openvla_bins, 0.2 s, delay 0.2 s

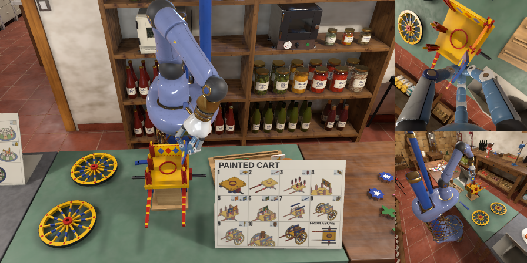R -35 59 1031, -34 72 61, 94 25 23, 1, tips 0 -12 146, 5 4 146, -5 4 146. Base. Camera 937, -2 -80 -60

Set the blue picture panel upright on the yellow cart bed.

130 131 131 129 125 130 8 128 128 128 128 128 128 128 128 128 128 128 128
